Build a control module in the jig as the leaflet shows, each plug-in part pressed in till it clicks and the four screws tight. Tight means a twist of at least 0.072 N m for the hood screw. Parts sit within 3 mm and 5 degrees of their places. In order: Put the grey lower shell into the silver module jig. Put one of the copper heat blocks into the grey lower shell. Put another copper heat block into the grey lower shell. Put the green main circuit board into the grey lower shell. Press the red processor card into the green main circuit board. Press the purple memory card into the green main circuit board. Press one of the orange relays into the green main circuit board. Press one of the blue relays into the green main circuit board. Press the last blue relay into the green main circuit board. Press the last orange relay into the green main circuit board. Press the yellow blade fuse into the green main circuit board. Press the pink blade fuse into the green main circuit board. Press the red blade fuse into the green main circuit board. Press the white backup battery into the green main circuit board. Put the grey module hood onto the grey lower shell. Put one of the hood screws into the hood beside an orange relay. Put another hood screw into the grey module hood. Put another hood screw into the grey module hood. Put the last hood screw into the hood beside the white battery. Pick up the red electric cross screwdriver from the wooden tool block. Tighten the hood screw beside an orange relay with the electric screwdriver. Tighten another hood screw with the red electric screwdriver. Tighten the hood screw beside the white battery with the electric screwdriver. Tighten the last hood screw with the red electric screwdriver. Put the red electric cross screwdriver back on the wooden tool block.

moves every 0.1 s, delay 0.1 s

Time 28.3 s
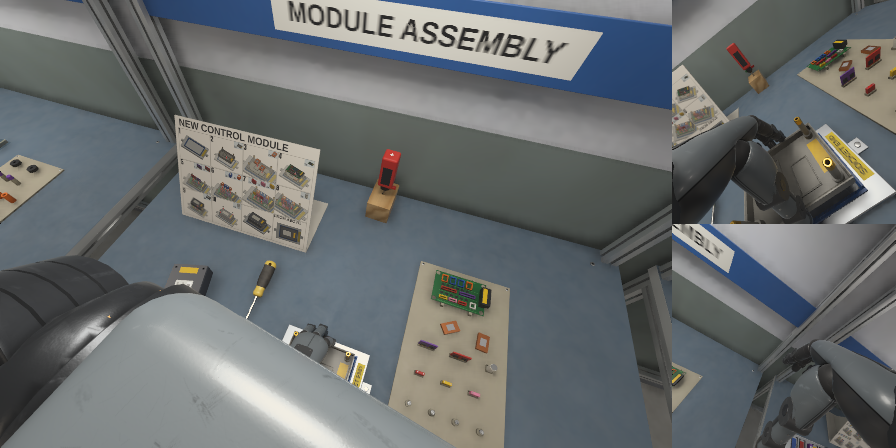C557 R644555271501600501547499588096t517487622i529606623m506607625r482607621e596507168 L493673276504600496465498406094t517511623i528400625m506400625r483401622e404590226 E529556

L500507500i501509502r499503500
Li501509502r499503500
Li501509502m499506501r500504501
L500500500i501509502m499506501r500504501
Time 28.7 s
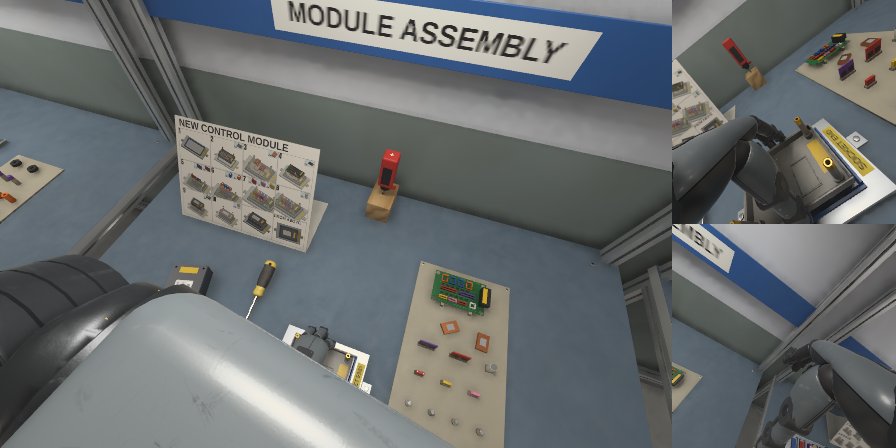C557 R644555271501600501547499588096t517487622i529606623m506607625r482607621e596507168 L493677276504600496466498406094t517511623i528400625m506400625r483401621e405592227 E529556

Li501509501m499506500r500504501
L500502500i501509502m499506500r500503501
L501503499i501509502m499506500r499503500
L501502499500500499500i501509502r499503500
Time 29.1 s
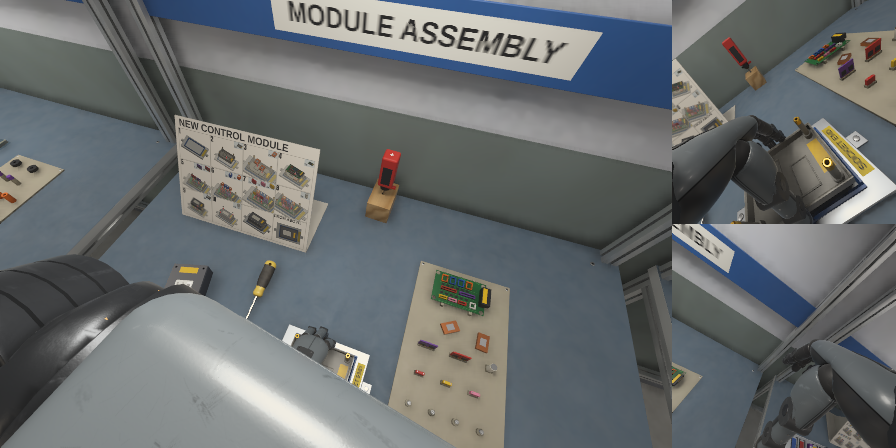C557 R644555271501600501547499588096t517487622i529606623m506607625r482607621e596507168 L493678276504600496466498406094t517511623i528400625m506401625r483401622e405592227 E529556

Li501509501m499506500r499503500
Li501509501m499506500r500504501
Li501509501m499506500r500504501
Li501508502m499506501r500504501
